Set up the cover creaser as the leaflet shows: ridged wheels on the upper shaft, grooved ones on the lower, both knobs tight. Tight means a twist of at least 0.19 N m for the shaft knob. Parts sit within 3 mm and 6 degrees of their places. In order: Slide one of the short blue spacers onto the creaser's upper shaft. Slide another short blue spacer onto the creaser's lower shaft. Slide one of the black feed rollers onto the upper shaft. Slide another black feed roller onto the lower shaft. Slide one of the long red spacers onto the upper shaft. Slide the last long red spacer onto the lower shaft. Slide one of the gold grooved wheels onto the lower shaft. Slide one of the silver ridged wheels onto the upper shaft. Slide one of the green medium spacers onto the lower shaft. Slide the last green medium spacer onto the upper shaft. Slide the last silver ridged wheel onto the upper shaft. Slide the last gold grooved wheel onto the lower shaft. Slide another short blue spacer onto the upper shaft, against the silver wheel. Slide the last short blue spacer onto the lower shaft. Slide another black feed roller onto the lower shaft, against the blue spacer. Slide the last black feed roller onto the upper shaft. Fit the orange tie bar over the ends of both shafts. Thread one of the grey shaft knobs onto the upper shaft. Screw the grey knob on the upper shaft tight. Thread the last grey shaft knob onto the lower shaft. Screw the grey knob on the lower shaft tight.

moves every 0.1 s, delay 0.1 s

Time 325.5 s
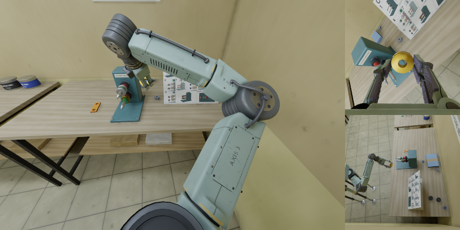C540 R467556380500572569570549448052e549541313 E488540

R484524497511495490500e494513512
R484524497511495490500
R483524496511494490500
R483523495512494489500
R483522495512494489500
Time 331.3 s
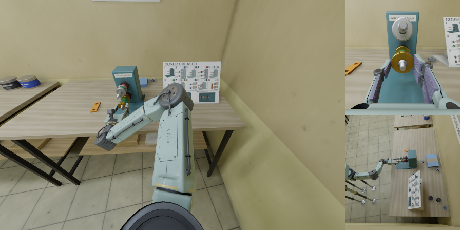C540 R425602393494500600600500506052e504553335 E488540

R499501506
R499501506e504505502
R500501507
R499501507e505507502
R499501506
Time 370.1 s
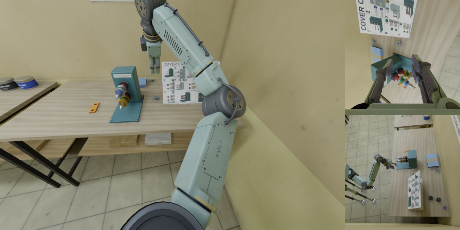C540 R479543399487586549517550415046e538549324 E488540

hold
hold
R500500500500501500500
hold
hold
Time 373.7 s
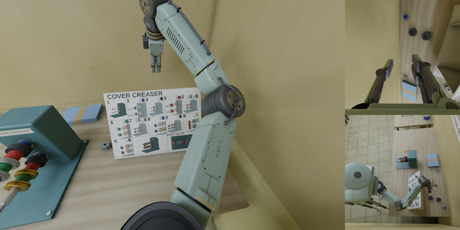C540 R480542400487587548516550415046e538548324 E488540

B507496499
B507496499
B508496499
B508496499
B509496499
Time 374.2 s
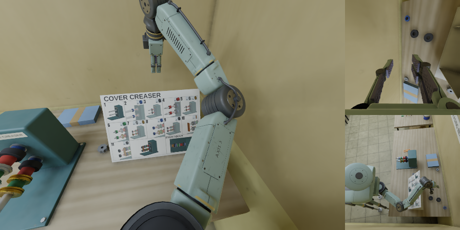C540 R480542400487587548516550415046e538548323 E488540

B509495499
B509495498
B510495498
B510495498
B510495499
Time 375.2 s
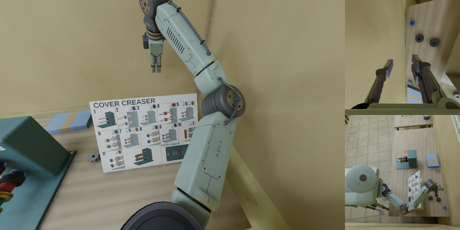C540 R480542400487587548516550415046e538548323 E488540

B509495499
B509495499
B508496499
B508496499
B507496499
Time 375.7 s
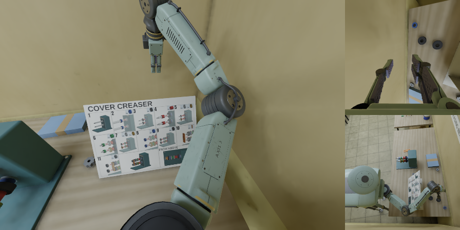C540 R480542400487587548516550415046e538548324 E488540

B507496499
B506497499
B505498499
B504498499
B503498499
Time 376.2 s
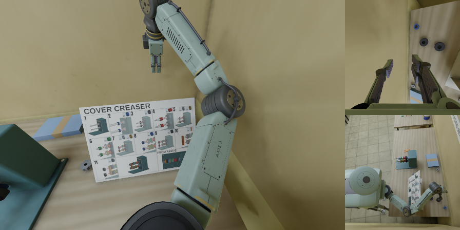C540 R480542400487587548516550415046e538548324 E488540

B503499500
hold
hold
hold
hold
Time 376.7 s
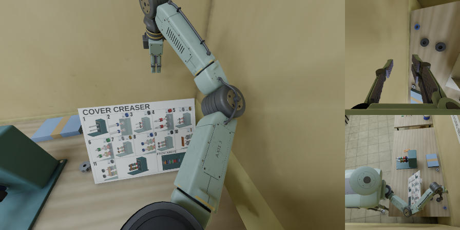C540 R480542400487587548516550415046e538548324 E488540

hold
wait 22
R498503501499500500500
R495508502498501501500e498499501
R492516504496503501500e497498501
R489523505494505502500e496497501
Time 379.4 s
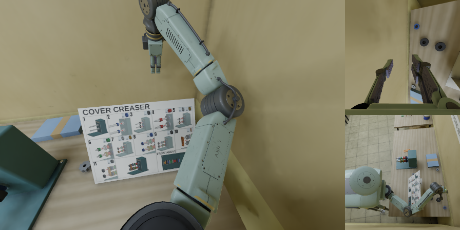C540 R478545400487588546514547413046e538548324 E488540

R486530506491507502500e493497502
R486537507490509503500e492496503
R486543508488511503500e492496503
R488549509487514504500e491496503
R491552509487517504500e490496502
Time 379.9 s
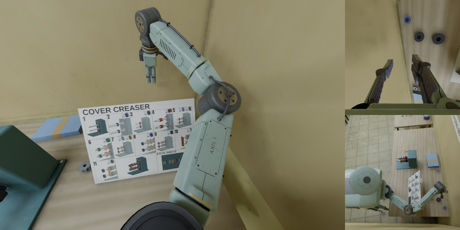C540 R472563404489594532498532405046e533547326 E488540

R497553509487520504500e491496502
R502553509487523504500e490495502
R508551510489526504500e491495501
R514548510490528503500e492496501
R520545512491530503500e492495501
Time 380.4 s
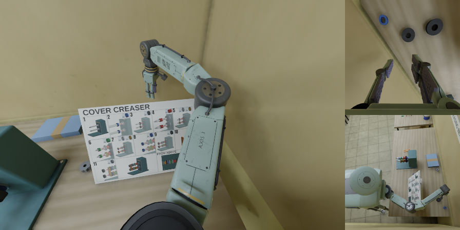C540 R472590409492599515459510409046e528544327 E488540

R525540513493530502500e492494500
R529535514495530502500e493495500
R531526514498529502500e495494499
R533521514499528501500e496494499
R532515514500526500500e496495499
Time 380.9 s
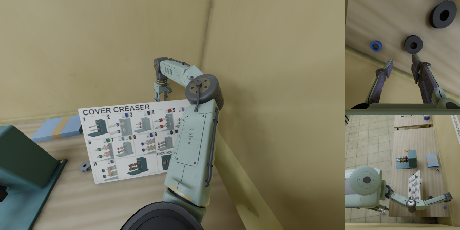C540 R486608416494599508418500443046e524542327 E488540

R529511513501523500500e496495499
R528508512502521500500e497496498
R524505510503517500500e498496498
R518501508502512500500
R512501504501507500500e499498499
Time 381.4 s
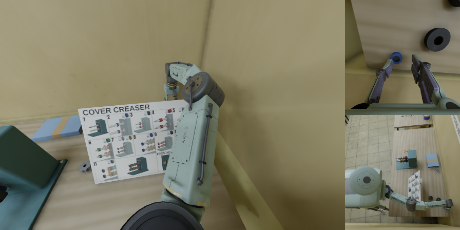C540 R500613422497599513403500477046e523541327 E488540

R505501502501503500500
R502500501
hold
hold
hold
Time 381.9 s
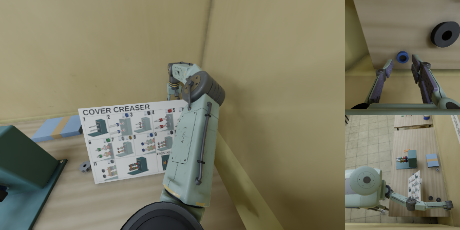C540 R503613423497599514402500481046e523540327 E488540

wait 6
Re492495499
Re487491499
Re485490499
Re487492499
hold
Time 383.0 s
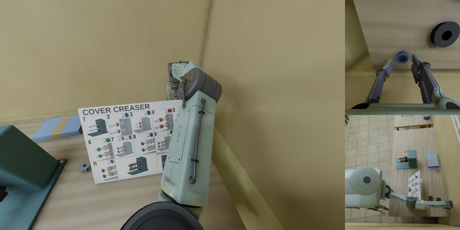C540 R503613423497599514402500481046e517536326 E488540

hold
hold
hold
R500501500
R500502500
R500503500
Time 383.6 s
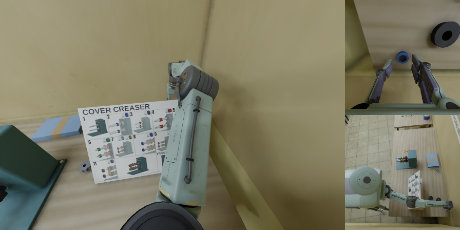C540 R503613423497599514402500481046e517536326 E488540

R500503500e498503500
R500504500
R499504500e499505500
R499504500
R500505500e500506500
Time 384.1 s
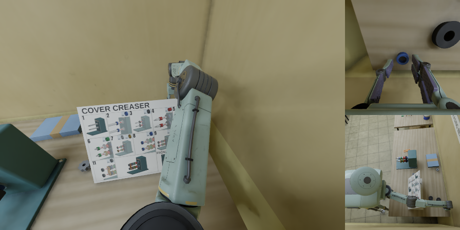C540 R502613423497599514402500481046e517536326 E488540

R500505500
R500505500e500506500
R500504500
R500505500e500506500
R500505500
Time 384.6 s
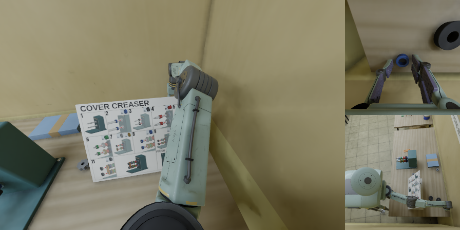C540 R503613423497599514402500481046e517536326 E488540

R500504500e500505500
R500503500
hold
R500501500
hold
hold
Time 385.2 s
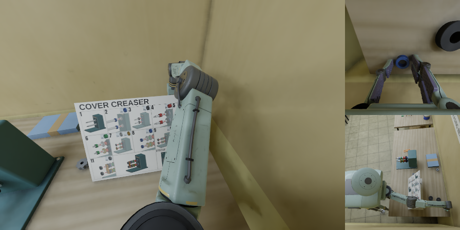C540 R503613423497599514402500481046e517536326 E488540

R500501500500500500476
hold
hold
hold
hold
hold
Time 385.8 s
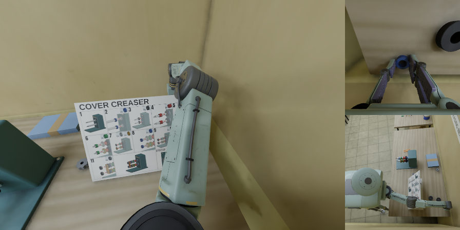C540 R503614423497599514402500481032e517536326 E488540

hold
hold
R500499500
R500494500
R500487500e499490499
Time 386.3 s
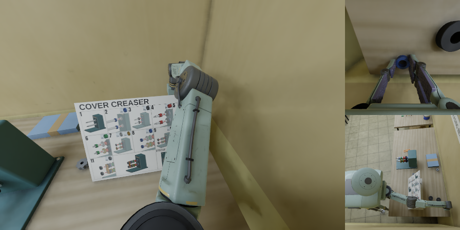C540 R502613423497599514402500481032e517536326 E488540

R500482500e499483500
R500484500e499482501
hold
R500500500
hold
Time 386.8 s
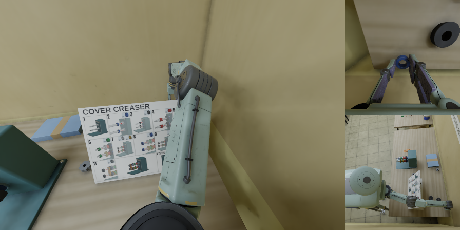C540 R502613422497599514402500481032e516536326 E488540

hold
hold
hold
R499500499500499500500
R495500497500496499500
R490500495500492498500e502498499
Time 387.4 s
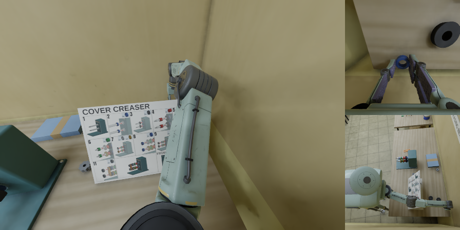C540 R502613422497599514402500480032e517535326 E488540

R486500492499488497500
R485499491499486496500e505498498
R482496490500484495500e508498497
R480493489501481495500e510498496
R477490487501476494500e509498495
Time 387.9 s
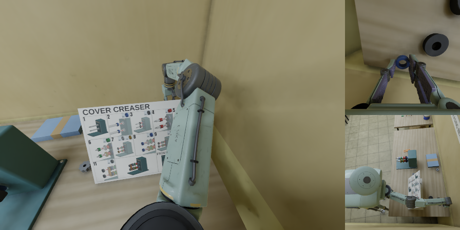C540 R493612417501599514412508454032e519534324 E488540

R475484485501472493500e510497495
R472476485503468492500e512496494
R473467485505465491500e514495492
R476459486506463491500e516495491
R481452487507463492500e518495489
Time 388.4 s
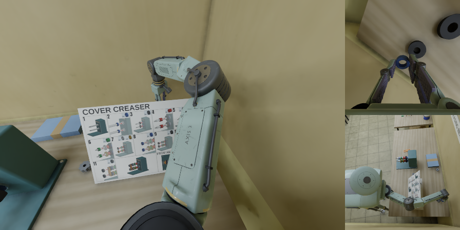C540 R480597410506597523453523415032e526531320 E488540

R486449489508466493500e520498490
R492448491508470494500e522503492
R497449492507474496500e521507494
R501451492507477497500e520509495
R504452492507480498500e518510496
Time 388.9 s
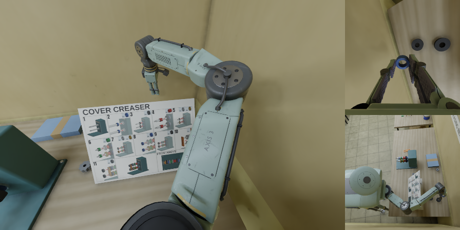C540 R476574405500593537500537407032e537532316 E488540

R507452492506482498500e515509497
R509456493505485499500e511508498
R509459493505488499500e510507499
R509465493505491500500e507506499
R509472493504493500500
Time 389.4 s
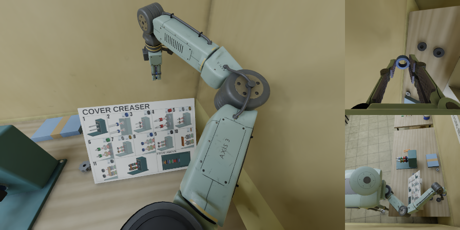C540 R480550401491588546526547416032e543536315 E488540

R508479495503494500500e504503499
R504485497
R502493499
R500498499500500500500
hold
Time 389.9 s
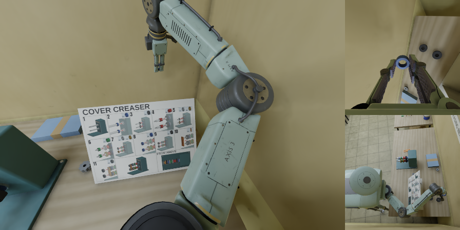C540 R483542399488587548532550419032e544537314 E488540

hold
hold
B498501500
B494503501
R500500500 B486507502
B478511504
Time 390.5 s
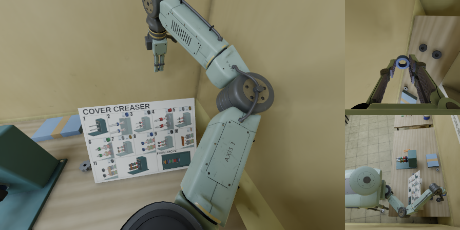C540 R483542399487587548532549419032e544537314 E488540

B471515505
B464519506
B458522507
B452524508
B447526509
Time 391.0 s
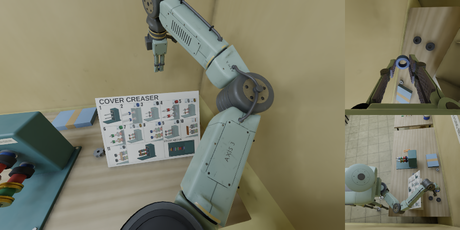C540 R483542399488587548532550419032e543537311 E488540

B442529509
B439531510
B436533510
B434534511
B432534511
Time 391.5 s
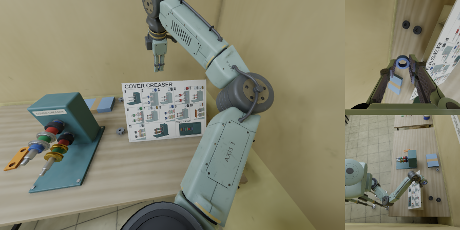C540 R483542399488587548532550419032e544537314 E488540

B432534511
B433534511
B436533511
B438531510
B442529509
